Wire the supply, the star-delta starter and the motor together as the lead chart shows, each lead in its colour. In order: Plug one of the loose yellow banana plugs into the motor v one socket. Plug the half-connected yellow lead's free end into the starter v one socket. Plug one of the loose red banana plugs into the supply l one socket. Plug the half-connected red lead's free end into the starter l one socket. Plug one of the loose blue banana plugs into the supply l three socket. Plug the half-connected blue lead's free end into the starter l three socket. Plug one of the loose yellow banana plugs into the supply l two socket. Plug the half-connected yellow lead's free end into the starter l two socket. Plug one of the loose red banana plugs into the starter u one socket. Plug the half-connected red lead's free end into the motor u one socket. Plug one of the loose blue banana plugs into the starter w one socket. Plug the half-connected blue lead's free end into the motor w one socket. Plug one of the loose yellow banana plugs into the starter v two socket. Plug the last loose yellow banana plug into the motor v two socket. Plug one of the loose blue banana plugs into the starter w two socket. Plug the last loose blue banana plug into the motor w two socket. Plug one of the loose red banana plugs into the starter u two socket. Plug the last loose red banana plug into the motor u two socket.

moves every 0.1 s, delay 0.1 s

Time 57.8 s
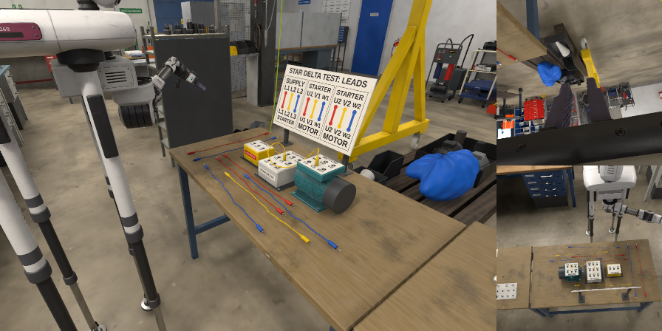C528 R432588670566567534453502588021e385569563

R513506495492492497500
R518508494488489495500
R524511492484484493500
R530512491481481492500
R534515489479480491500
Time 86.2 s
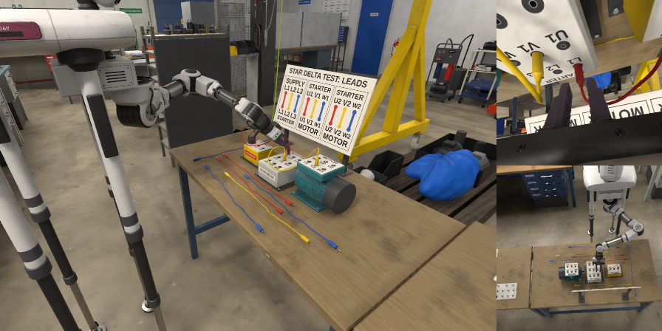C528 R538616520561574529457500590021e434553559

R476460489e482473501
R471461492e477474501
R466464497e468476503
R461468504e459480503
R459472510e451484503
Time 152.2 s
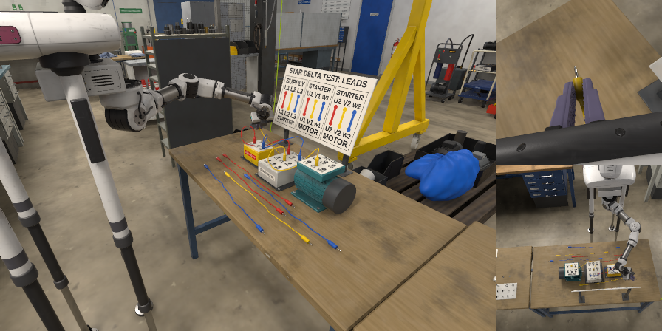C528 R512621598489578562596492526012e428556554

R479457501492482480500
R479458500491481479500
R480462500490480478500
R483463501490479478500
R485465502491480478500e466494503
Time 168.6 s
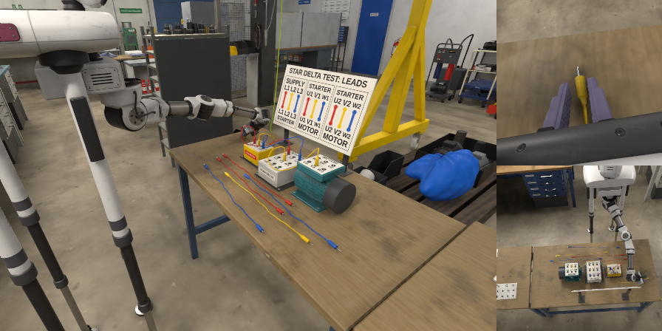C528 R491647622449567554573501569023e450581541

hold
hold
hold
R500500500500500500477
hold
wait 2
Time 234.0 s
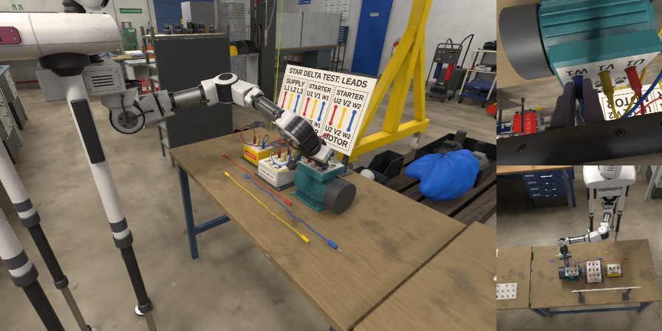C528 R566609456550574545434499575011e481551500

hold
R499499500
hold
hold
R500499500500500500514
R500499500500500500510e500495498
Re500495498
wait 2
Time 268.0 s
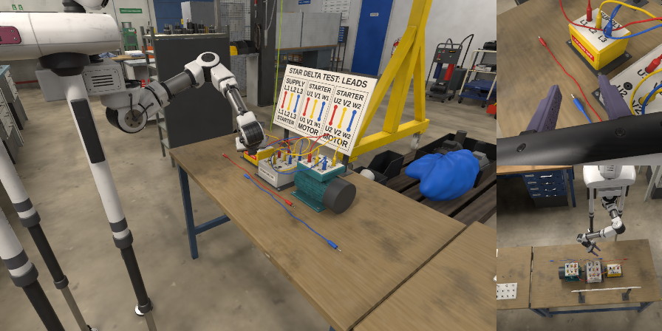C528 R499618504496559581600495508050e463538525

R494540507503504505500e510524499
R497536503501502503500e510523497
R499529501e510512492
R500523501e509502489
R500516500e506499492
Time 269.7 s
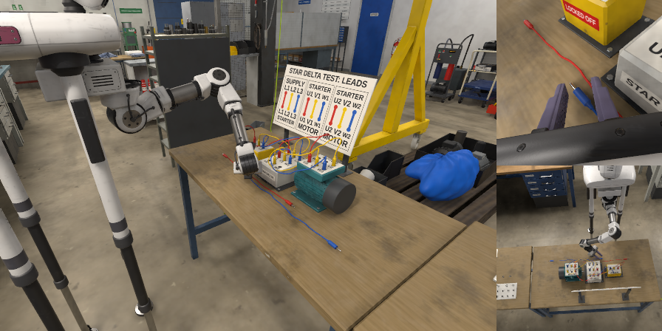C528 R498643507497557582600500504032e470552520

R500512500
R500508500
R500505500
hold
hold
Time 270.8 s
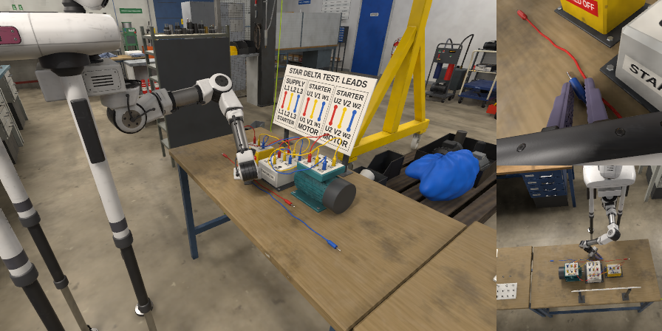C528 R498647507497556583600500504012e471555520

hold
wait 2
R500498500
R500496500
R500490499
R499484499e498486499
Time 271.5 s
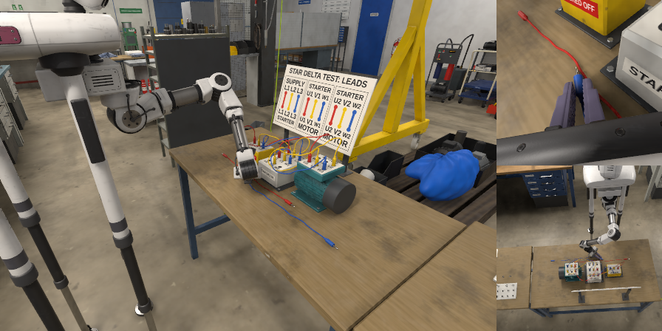C528 R498646506497556583600500504012e471554520

R500476500
R501469500
R501463499500499499500
R500461497499498498500
R499462492498495495500e490474501
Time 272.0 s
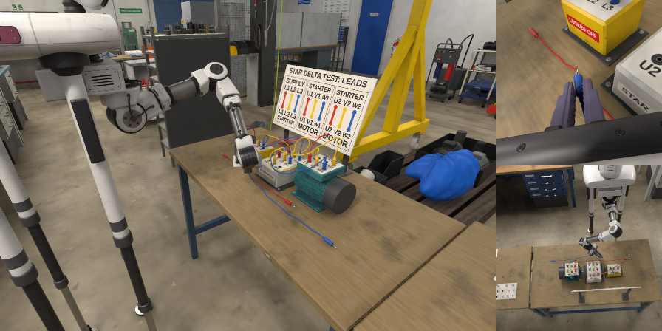C528 R498630506497557582600498505012e467542522

R498466486497491492500e492477499
R499471480495487487500
R501477477493484484500
R502482477492481481500
R503487478492479480500
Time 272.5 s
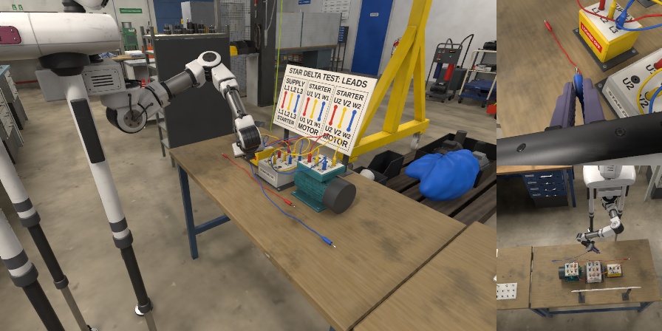C528 R498616496493566575593477528012e463535522

R504490481491479479500e495495503
R505493484491479479500e493495506
R506494487491479478500e491496509
R507496489491479478500e491498509
R508496491491479478500
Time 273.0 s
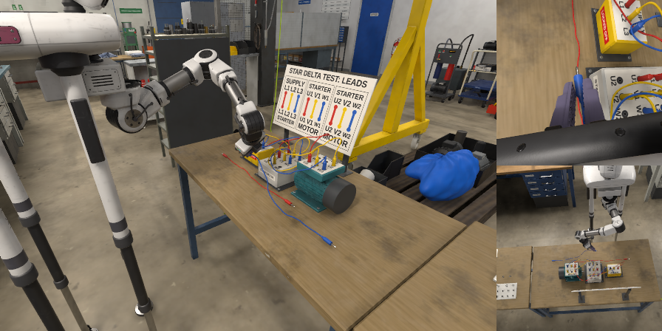C528 R500612488496579561562455563012e460533525

R508496493490479479500
R509497494490479479500
R510497495491479478500
R510496495491479478500
R510495494491480478500e491513515
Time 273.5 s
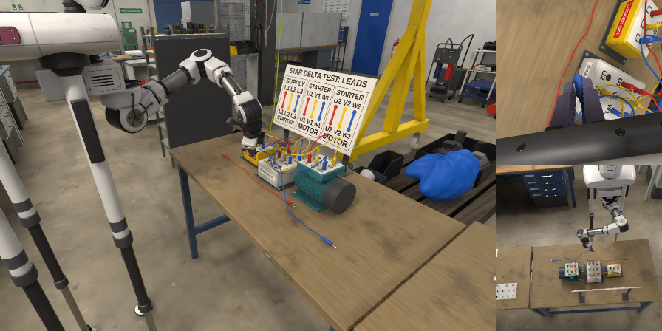C528 R505610485507588547516452586012e455533531

R511494495491480479500e492516515
R511495495491479479500
R511493495491479478500
R510492495491479478500
R511490494491479478500
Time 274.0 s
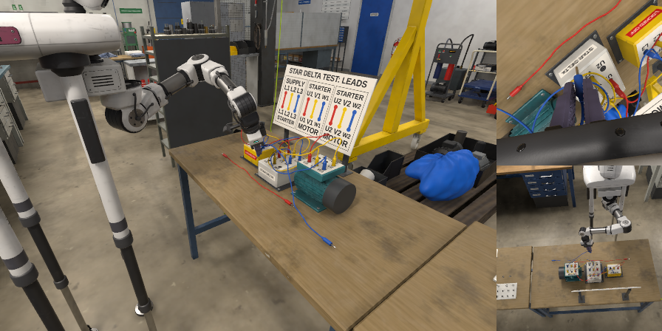C528 R510607482525589539468470590012e451538537

R514490495491480479500
R516491498492482481500e498501502
R519493504493485484500e498501502
R523496512495489488500
R526499518496492492500
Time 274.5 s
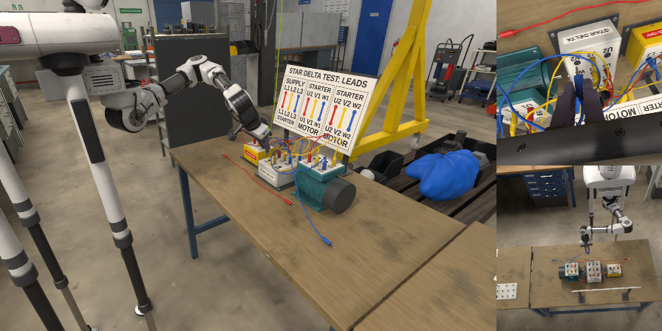C528 R519603483540584537437496578012e450540538

R527504521
R526507521499498498500e499506503
R521507519
R514506515
R507505509
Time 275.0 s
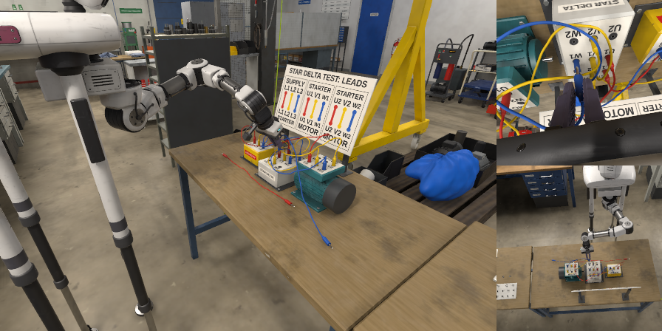C528 R530606493542583537434500575012e449543540

R503505504
hold
hold
hold
R500504499
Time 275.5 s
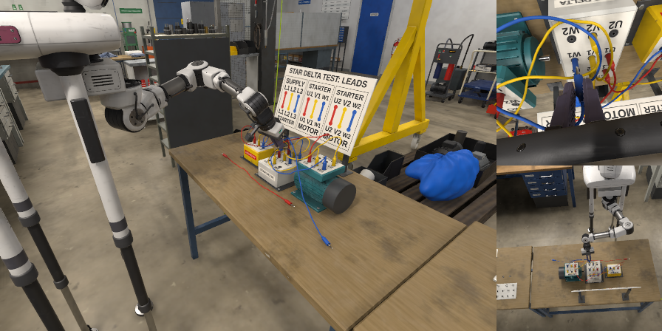C528 R531607494542583537434500575012e449544540

R499508499
R499515498501500500500
R498519499
R499520499e504508499
R500518499e503506499
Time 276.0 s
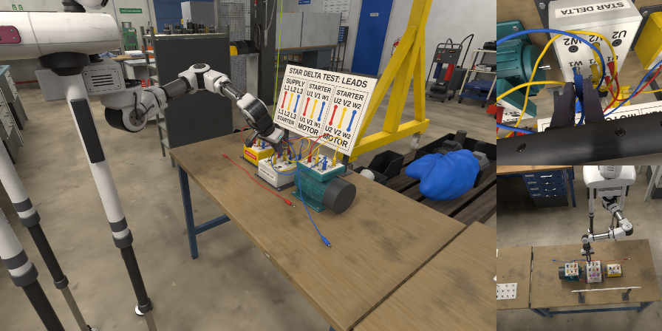C528 R531614493542582538434499575012e451548540

R500513499
R500508499
hold
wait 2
R500501501
R500503501
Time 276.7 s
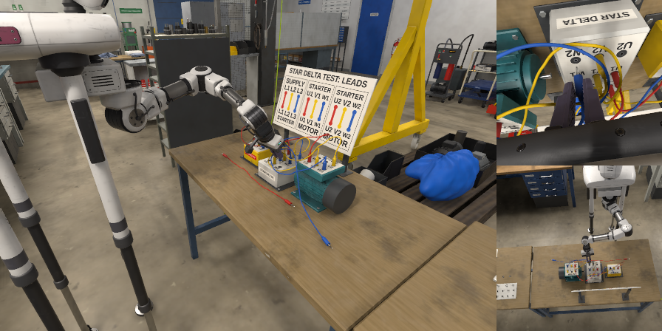C528 R531618493542582538434499575012e452550540

R501504501
R501504500
R501504500
R500504499
R501504499
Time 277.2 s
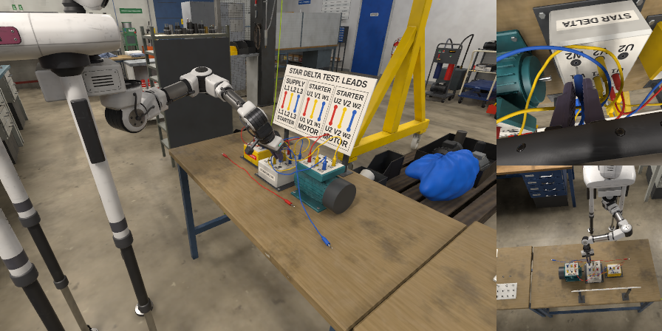C528 R531620493542582538434499575012e452551540

R501505500
R501506501
R500506500
R500507500
R500509500
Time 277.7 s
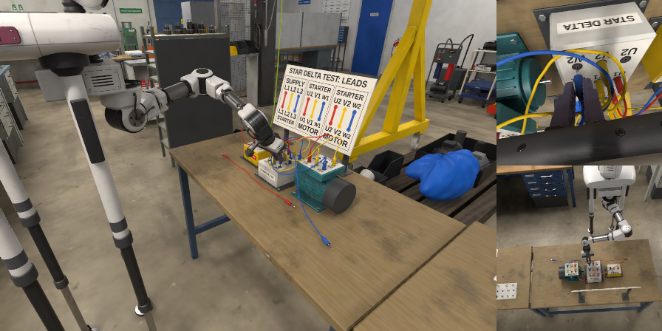C528 R531622493542582538434499575012e453553540

R500508501
R500507500
R500507500
R500508500
R501509501e501500499
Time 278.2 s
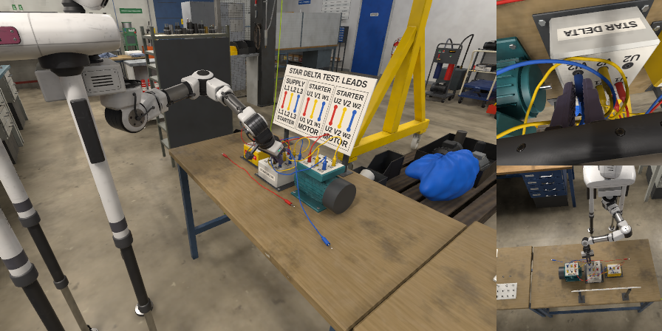C528 R531625493543582538434499575012e453554540

R501510501e501503500
R501510500e502504499
R500511499
hold
R500510500
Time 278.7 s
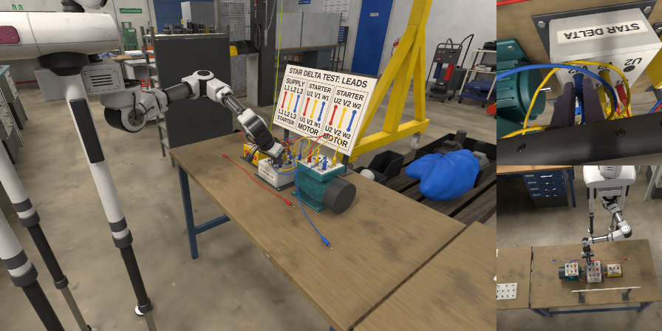C528 R531626493544581539434499575012e453554539

R500507500
R500504500
R501502500
R501500500
R501498500
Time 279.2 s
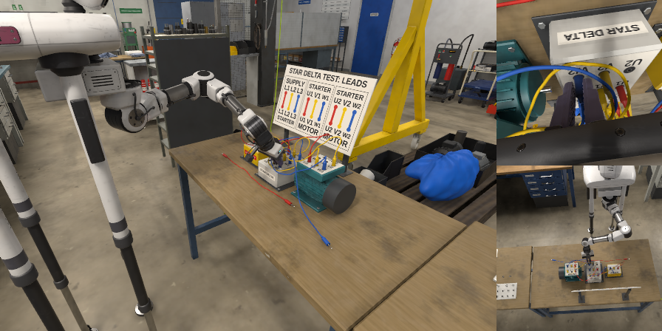C528 R531626493542582538434499575012e453554540

R501497500
hold
R500498500
hold
hold
R500500500500500500500
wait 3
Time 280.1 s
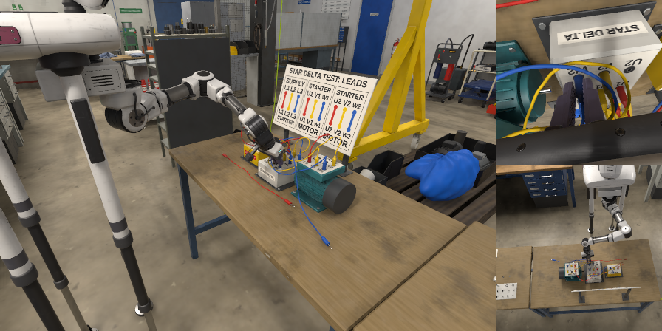C528 R531626493542583538434499575012e453555540

hold
hold
hold
hold
R500500500500500500515
R500500500500500500509
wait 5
R499497499
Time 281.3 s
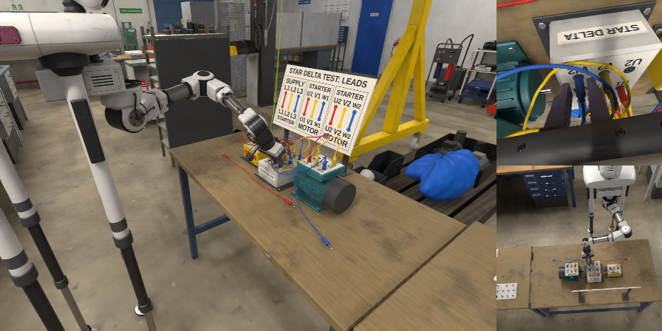C528 R531626493542583538434499575021e453555540

R499493498
R496487496
R494480493
R490471491e497481498
R488463489
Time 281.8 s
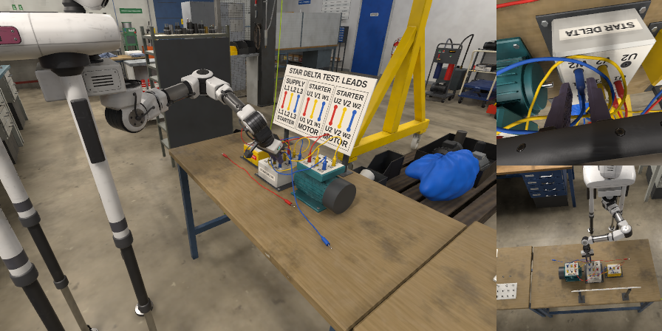C528 R529620491542583537434499575021e452550540

R485460486
R485461482498499501500
R487468477495496501500e502486494
R491478471490494501500e507494492
R497493464485490502500e515506490
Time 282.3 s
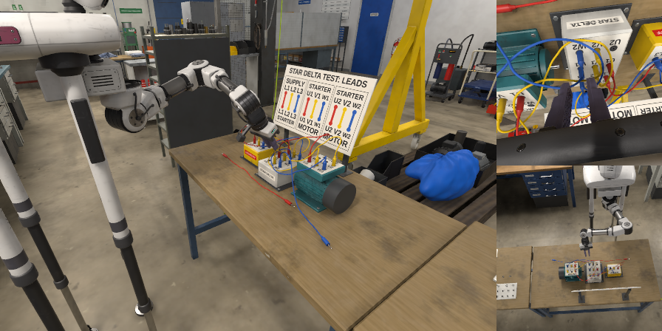C528 R522602482540585535432502573021e452542537

R504505459480487503500e520518489
R509515454477484503500
R512520451474483503529
R513520449473482503500e521537486
R515520448473482503500e519536485
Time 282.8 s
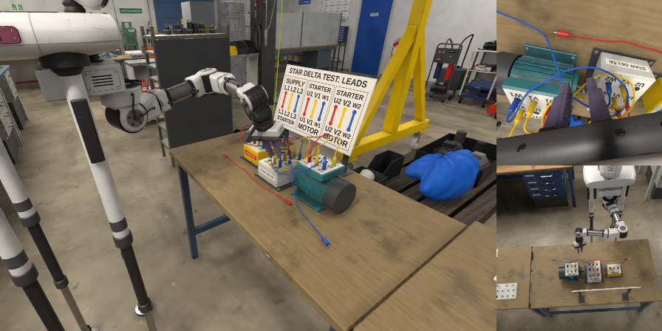C528 R525606460530595509415522548021e463556531

R518519449473482503500e515538487
R521518451472482502500e512538487
R523518453472482502500
R524518454473482502500
R525518454473482502500
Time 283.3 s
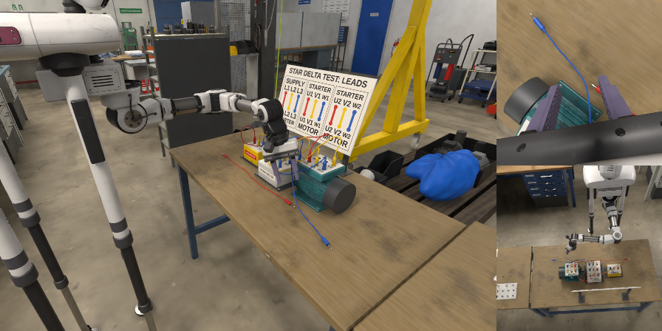C528 R535615435527593473405530506050e469576523

R526517456473482502500e503542484
R529516458472482502500e501541483
R532515462473482502500e499541481
R532516467474483502500e497541480
R531516474475484502500e495539481
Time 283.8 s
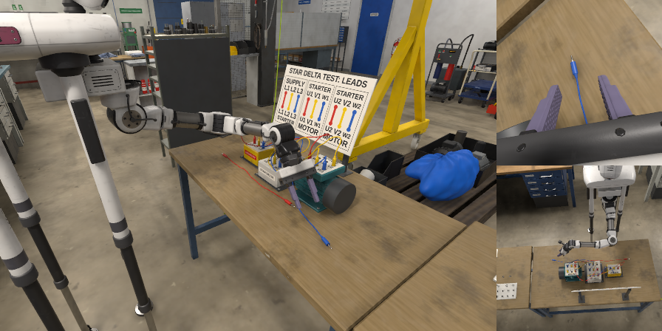C528 R549624413535575444408517465050e470596513

R527518481479486501500e493535484
R521520486484489500500
R514520492489493500500
R508520496493496499500
R504515499497498499500
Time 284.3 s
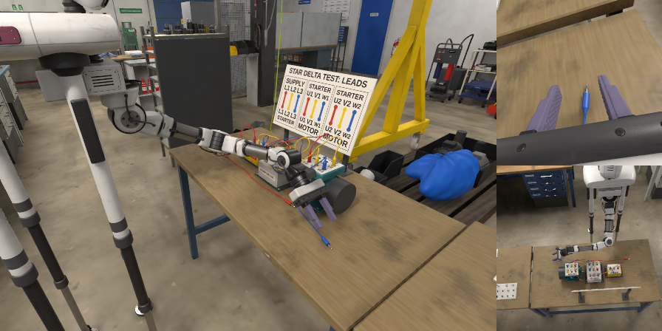C528 R559633405545557432416500445050e467610507

R501510500
R500504500
hold
hold
R500500500
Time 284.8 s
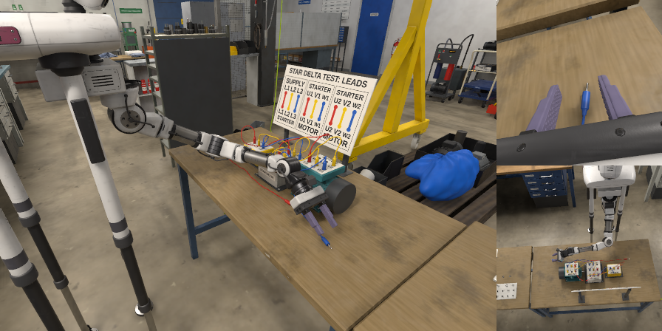C528 R560637405546556431417500444050e466612506

hold
R500501500500500500477
R500502501
R499506502
R499511502e498502501
R500515502
R501516501
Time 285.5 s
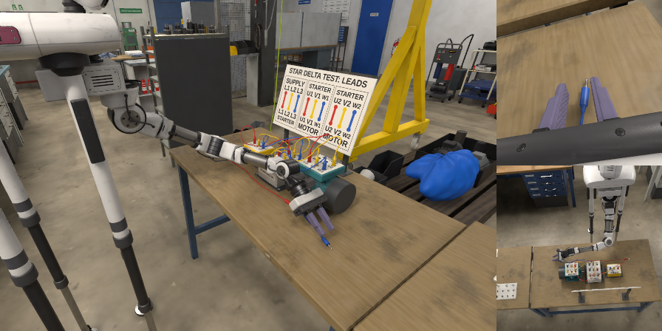C528 R560641406546556431417501444027e465613506

R500516501
R499514500
R499510500
R500507500
hold
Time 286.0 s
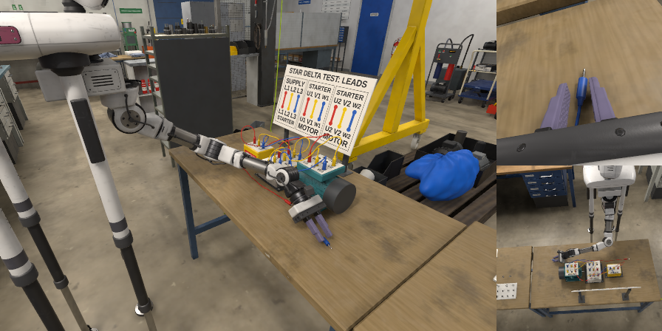C528 R559647406546556431417500444027e464616505

hold
hold
R500500500500499500473
hold
hold
hold
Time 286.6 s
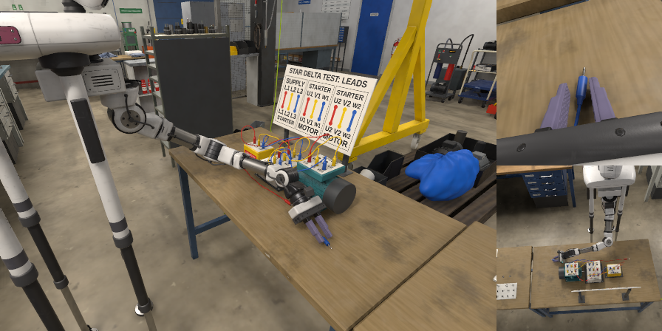C528 R560648406547556432417500443027e463616505

hold
hold
hold
hold
hold
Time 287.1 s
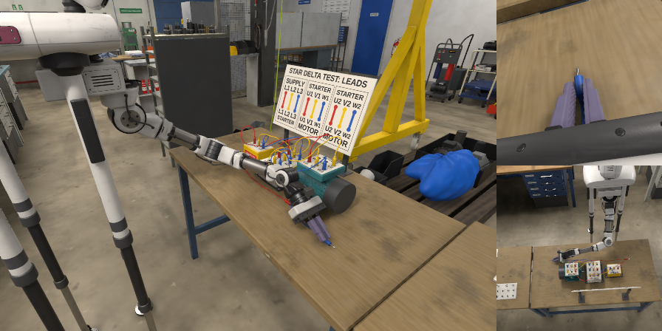C528 R560648406547556432418500443012e463616505

hold
R500498500
R500495499
R500489499e503494503
R500483499e504491504
R500474500e506488505
R499467499e507486505
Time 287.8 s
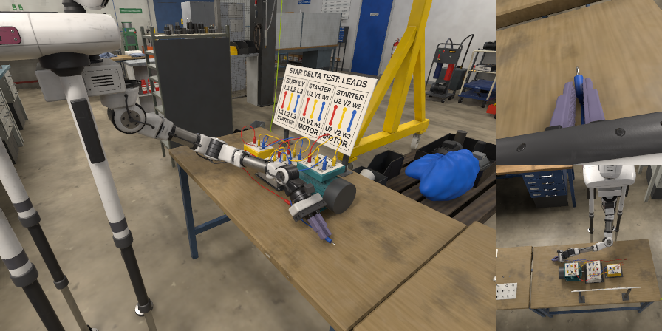C528 R560642406547556432418500443012e465613506

R497462500501502500500e508482507
R495458502503503499500e509478508
R490456507507506498500e509472512
R485457511511508498500e509466515
R480457518516512496500e508460518
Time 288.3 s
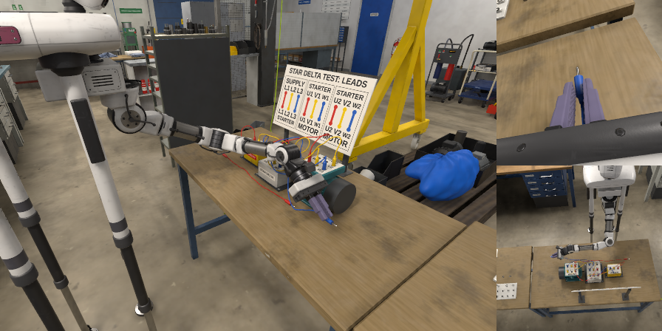C528 R557622407544560433415506448012e469601511

R478458524520516495500e507454519
R479459529523519495500
R482460531525519495500
R485461532526519494500
R489461535526520494500e503448505
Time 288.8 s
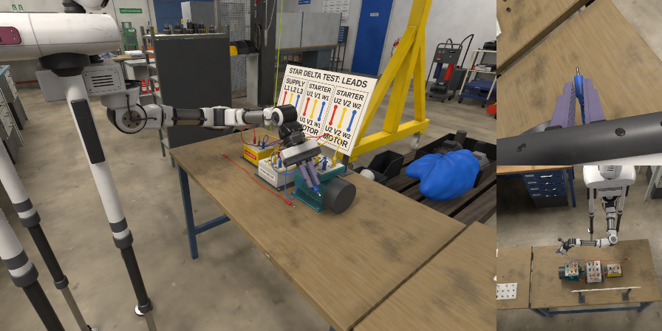C528 R547602420534578448406528480012e472577519

R493464538526520494500
R496466540526520494500
R500470540526519494500
R503472540526519494500e495458500
R507475540526519494500
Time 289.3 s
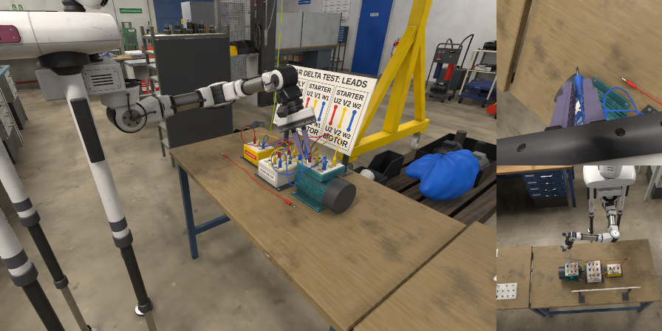C528 R544584439531592476411537527012e471555520

R510478541526520493500
R512483539525520493500
R513490538525519494500
R514497537525518494500
R515503536525518494500e492486505
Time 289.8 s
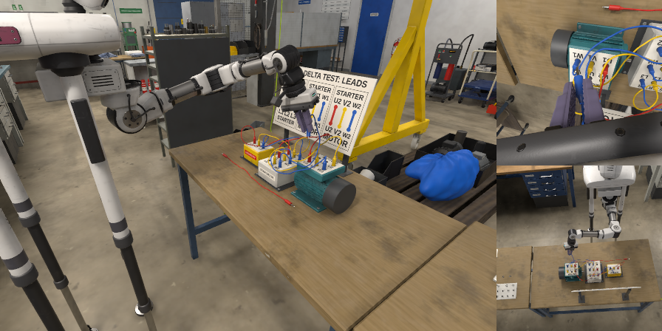C528 R550576459538592505432524569012e468543521

R518509534522517494500e493491506
R522513531519514495500e495497505
R524520527514510496500e499506504
R523523521509507497500e502510502
R520522515505504498500e504512500
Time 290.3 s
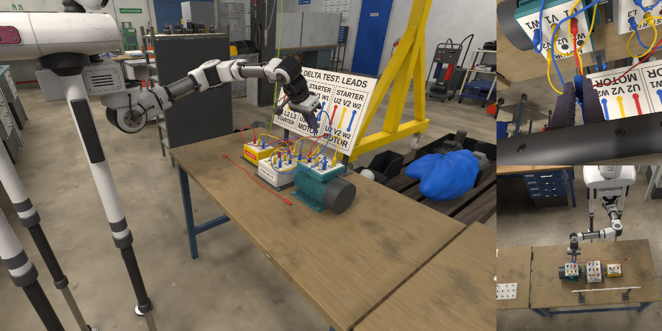C528 R560582475549584524452503588012e466543523

R515518509e505511498
R509512504e503508499
R504508502e501503500
hold
R500501500
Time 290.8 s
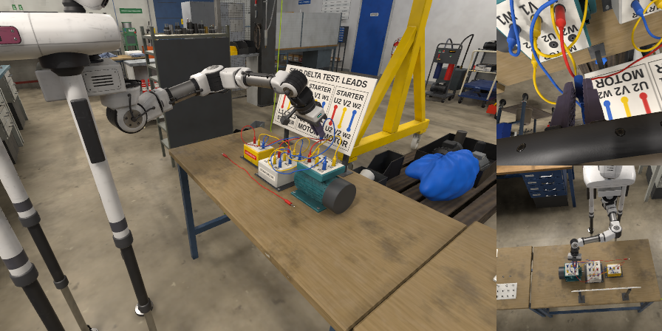C528 R566589478551582525455501589012e468546523

hold
hold
R500502503
R500505505500501500500
R500511506
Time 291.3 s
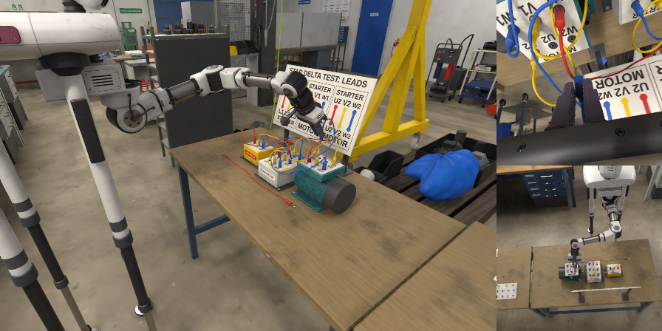C528 R566590479551582525455501589012e467547523

R500517504
R500522502
R500524500
R500520497
R500513494e502503498
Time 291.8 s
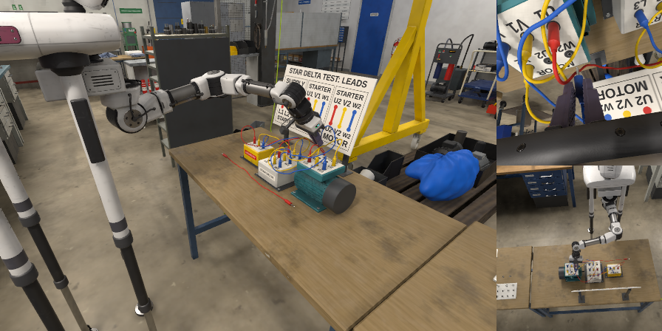C528 R566600480551582525455501589012e467552525

R499506493
R500502495
R500500497
hold
hold
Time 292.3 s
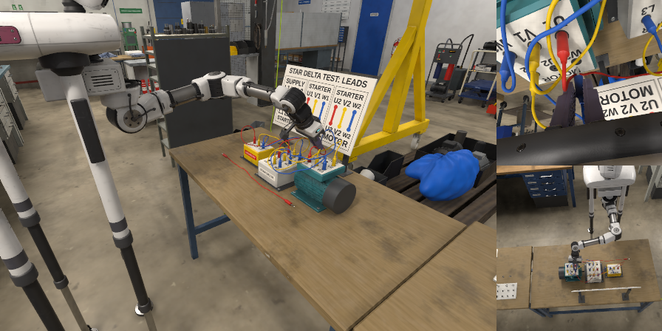C528 R566602478551582525455501589012e468552524

hold
R500501500
R500502500
R500503500
R500504501
R500505501
R500505501
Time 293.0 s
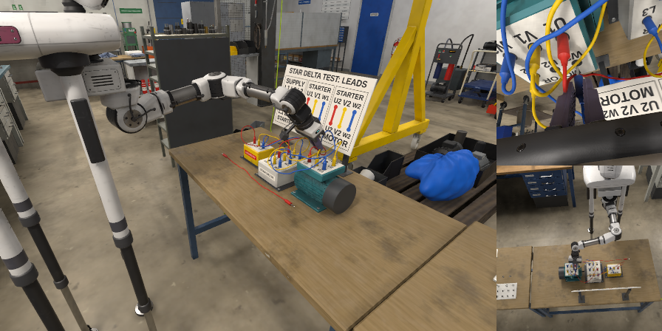C528 R566603478551582525455501589012e468553524

R500505500
R499506500
R499506500
R499507500
R500507501
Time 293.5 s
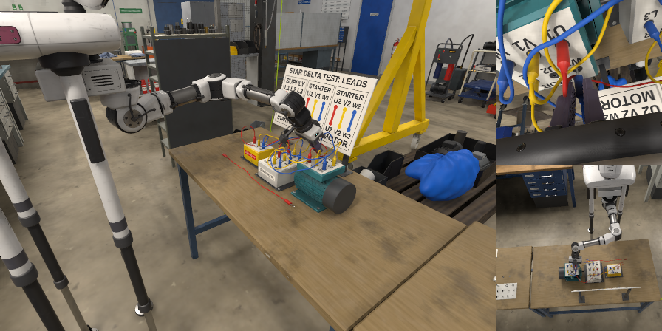C528 R566605478552582524455501589012e468555524

R500508501
R500509501
R500509501
R500509501
R500510501
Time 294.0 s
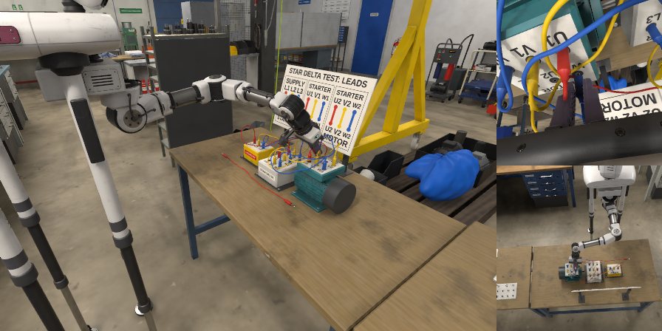C528 R566607478552582524455502590012e468556524

R500512501
R500513501
hold
R500511500500501502500
R500509500
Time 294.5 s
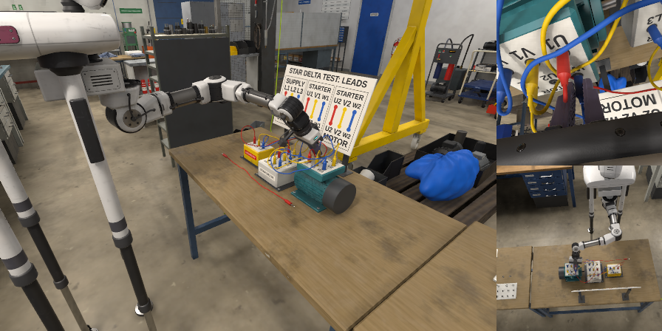C528 R565608478553581525455502589012e468557525

R500507500
R501505500e501497498
R501503500
R501500500
hold
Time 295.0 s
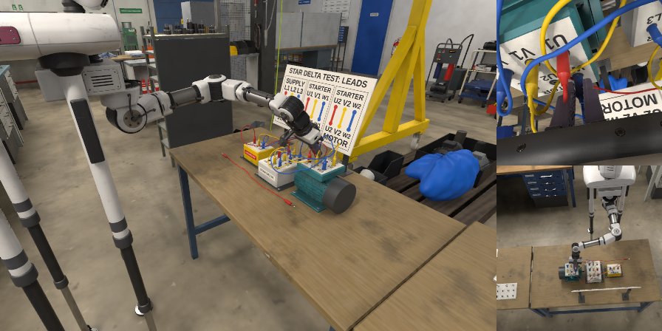C528 R566608478552582525456501590012e468555524

hold
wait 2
R500499500
R500497500
R500493500
R499489500
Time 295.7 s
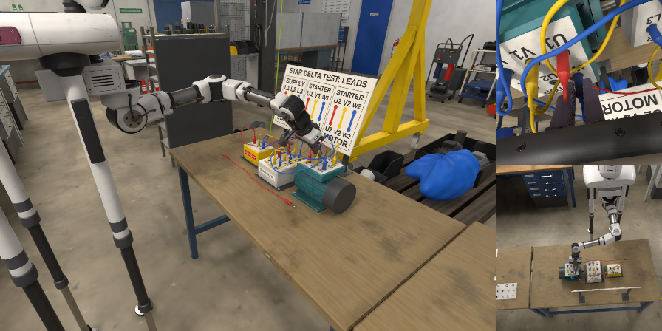C528 R566608478551583524456501590012e468555524

R499485500
R499483501
R499482502
R499480503
R498478505e496485501
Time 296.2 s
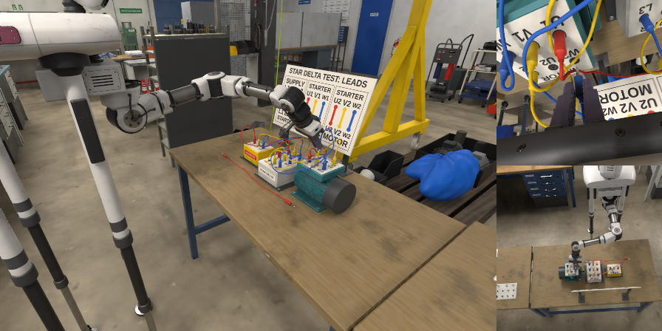C528 R565599479552582524456501590012e467552525

R496477506e495485502
R495477508
R494480509
R496485509
R497490505
